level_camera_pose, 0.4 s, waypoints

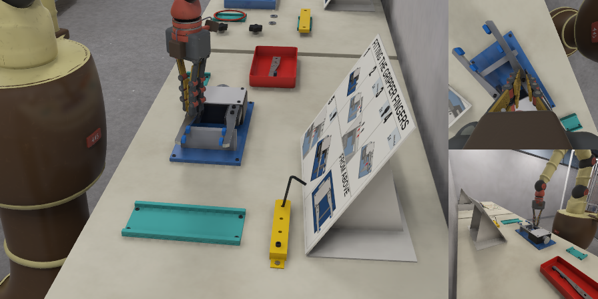R -83 602 1246, 1 100 0, -80 1 61, 14. Base. Camera 691, -1 50 86, 100 1 0
R479650562501600500420501561014 B500500500

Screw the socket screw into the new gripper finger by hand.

R480650561500600500401500485014
